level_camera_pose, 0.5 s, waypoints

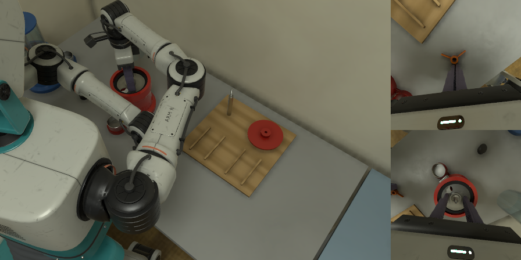R -213 868 778, 0 100 0, -21 0 98, 46. L -127 981 499, 0 100 1, 24 1 -97, 3. Base. Camera 996, 0 83 56, 100 0 0
R447717444500600500479500598046 L468745375500600501524501403003 B500500500

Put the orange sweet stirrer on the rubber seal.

R448712444500600500479500598046 L468745375500600501524501403000
